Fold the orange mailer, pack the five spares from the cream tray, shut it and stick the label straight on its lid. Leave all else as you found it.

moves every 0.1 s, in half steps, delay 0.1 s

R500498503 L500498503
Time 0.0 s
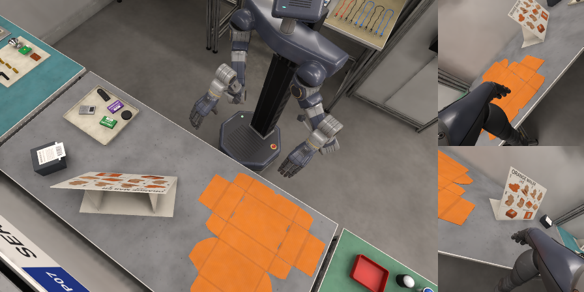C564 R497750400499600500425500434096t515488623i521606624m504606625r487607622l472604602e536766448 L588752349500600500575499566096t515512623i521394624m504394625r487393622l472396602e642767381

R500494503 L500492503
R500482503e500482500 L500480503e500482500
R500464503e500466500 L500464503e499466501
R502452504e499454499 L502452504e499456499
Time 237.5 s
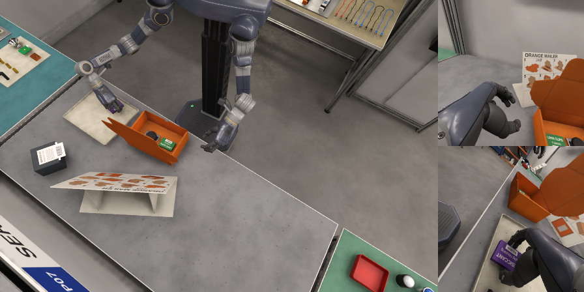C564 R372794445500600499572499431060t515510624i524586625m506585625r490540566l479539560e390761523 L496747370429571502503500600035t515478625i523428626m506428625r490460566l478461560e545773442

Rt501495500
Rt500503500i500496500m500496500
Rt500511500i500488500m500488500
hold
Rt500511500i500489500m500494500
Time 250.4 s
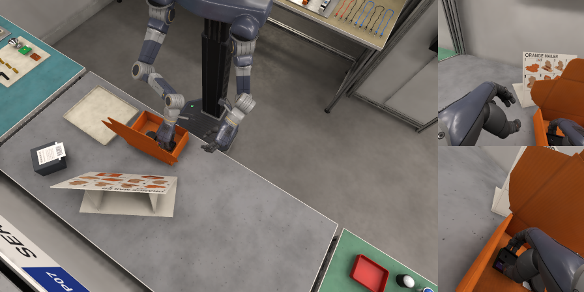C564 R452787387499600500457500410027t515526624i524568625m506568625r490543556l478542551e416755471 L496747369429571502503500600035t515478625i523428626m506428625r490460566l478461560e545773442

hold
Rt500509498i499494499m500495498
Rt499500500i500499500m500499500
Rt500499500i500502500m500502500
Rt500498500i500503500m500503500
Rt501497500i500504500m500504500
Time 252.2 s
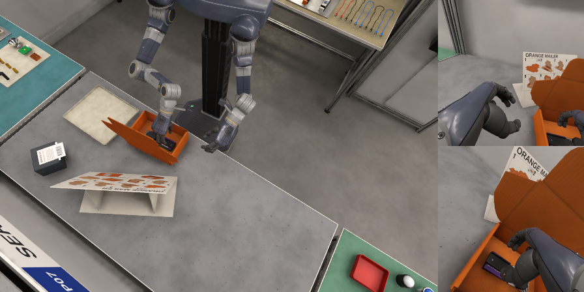C564 R445771391503600497454498411046t515516624i524577625m506577625r490540565l478539559e409752472 L496747369429570502503500600035t515478625i523428626m506428625r490460566l478461560e545773442

R385470568487510482500e445544591
R386470566487512482500e459538591
R389470563487512482500e469534589
R389468563484514479500e483534588
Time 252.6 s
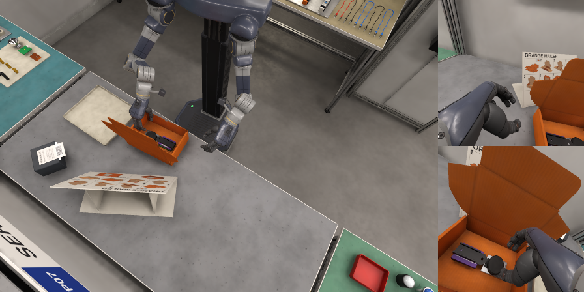C564 R420764405516598485446496416046t515516624i524577625m506577625r490540566l479539560e400761492 L495747370429571502503500600035t515478625i523428626m506428625r490460566l478461560e545773442

R391464565481518474500e497534585
R393460568475522468500e510532580
R393456568472524463500
R395454566470526461500 L485496489502502504500
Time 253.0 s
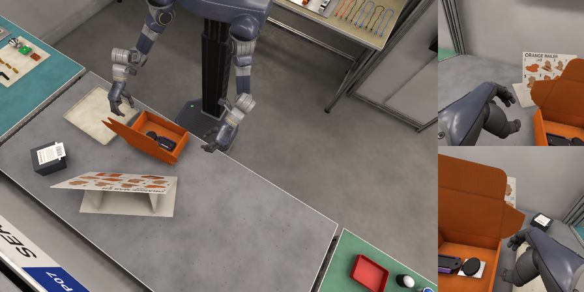C564 R397755418534586463432496427046t515516624i524577625m506577625r490540566l479539560e402769510 L496747370429571502503500600035t515478625i523428626m506428625r490460566l478461560e545773442

R397456560470524461500 L463488463502508513500
R417462513473514467500 L447484445502512518500
R450470440478496474500 L443484441502512518500
R475474389479484478500 L443484441502512518500
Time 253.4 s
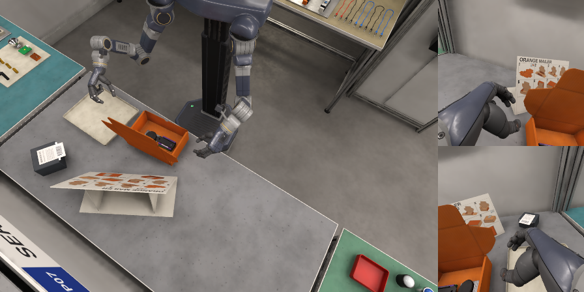C564 R380745419550566444426500433046t515516624i524577625m506577625r490540566l479539560e401768512 L485744360422562509511499599035t515478625i523428626m506428625r490460566l478461560e543769434

R481476376478480480500e457456441 L443484441502512521500
R488480404483486486500 L457486458501508517500
R496490458491494495500 L481490482
hold
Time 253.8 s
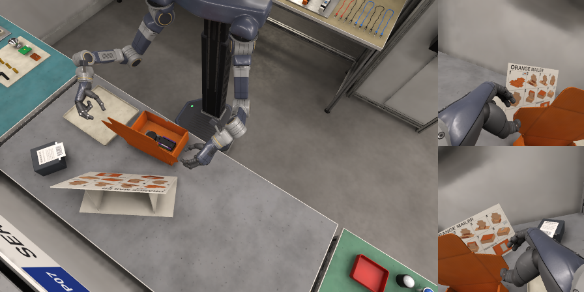C564 R377741399563553444433500425046t515516624i524577625m506577625r490540566l479539560e394761502 L475742350417554516518499598035t515478625i523428626m506428625r490460566l478461560e540764427

R506498505 L503496506499500501500
hold
R501500499
R512510487t500505500i500495500m500495500 L483510501
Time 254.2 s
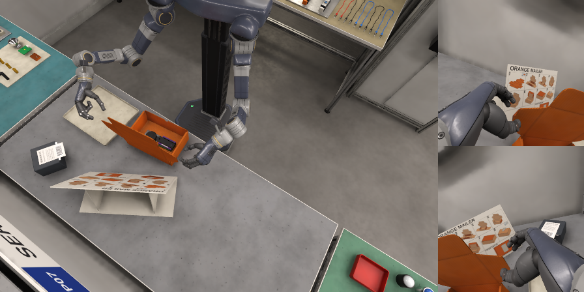C564 R377741399563553443433499426046t515516624i524577625m506577625r490540566l479539560e394761503 L476741351417553515518499598035t515478625i523428626m506428625r490460566l478461560e540765427

R534528466500502500500 L453528500500502500500
R544536459t500505500m500495500 L442536504
R537530466500502500500t501505499m500498499l500500499 L451530506
R526518481t500501500i500499500m500499500l500499500 L469518507
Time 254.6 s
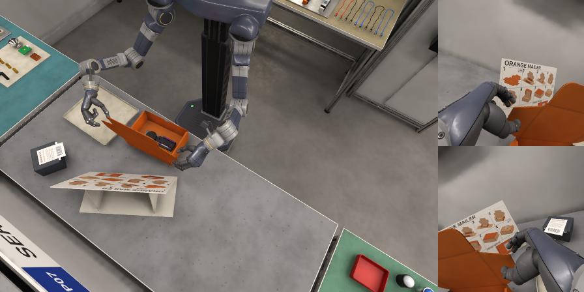C564 R385748391562553443432500426036t515522624i524572625m506572625r490540566l479539560e398764500 L465748351417553517519499598035t515478625i523428626m506428625r490460566l478461560e536766429

R514508494t500505499i499497499m500497499r500500499l500500499 L489508506
Rt500499500i500499500m500500501r500500501l500500501 L499500504
hold
Rt500497501i500501501r500500501
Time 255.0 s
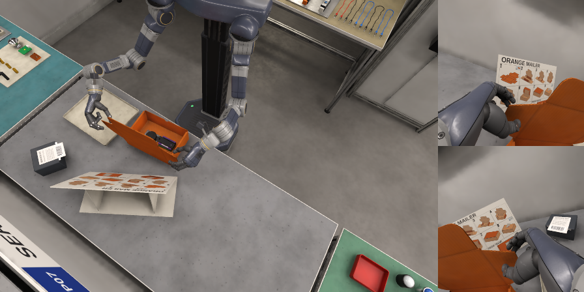C564 R386749390562553442432500427034t515523624i524571625m506572626r490540566l479539560e399764500 L463749351417553516519499598035t515478625i523428626m506428625r490460566l478461560e536767430

hold
Rl500500499
R501498501
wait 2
Rt500506500i500494500m500494500 L500498503t500495500i500506500m500505500
R503498503
Rt500506500i500494500m500494500 Lt500495500i500507500m500505500
